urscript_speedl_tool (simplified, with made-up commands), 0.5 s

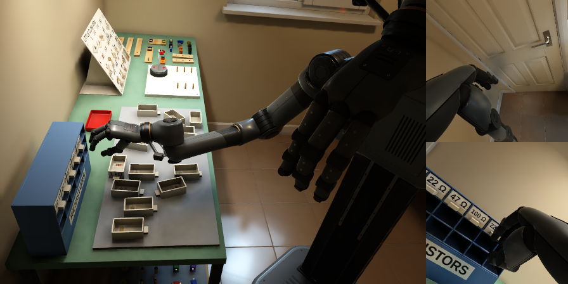R -271 653 773, -69 72 -4, -72 -70 -5, 21, tips 16 29 124, 25 66 125, 6 67 125, -13 40 66. L 159 232 302, 0 100 0, 75 0 66, 96, tips 17 13 122, 29 -106 123, 6 -107 125, -18 -107 121. Camera 812, 6 61 79, 99 -11 0

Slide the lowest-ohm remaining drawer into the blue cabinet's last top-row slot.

right: speedl(in_tool([-0.083, -0.103, -0.059, 0.60, -0.29, 0.16]), a=5)
right: rq_move(202)
right: set_thumb([0.000, 0.000, 0.000])
right: set_index([0.000, 0.000, 0.000])
right: set_middle([0.000, -0.002, -0.002])
right: set_ring([0.000, 0.000, 0.000])
left: speedl(in_tool([0.000, 0.000, 0.000, 0.00, 0.00, 0.00]), a=5)
left: rq_move(0)
left: set_thumb([0.000, 0.000, 0.000])
left: set_index([0.000, 0.000, 0.000])
left: set_middle([0.000, 0.000, 0.000])
left: set_ring([0.000, 0.000, 0.000])
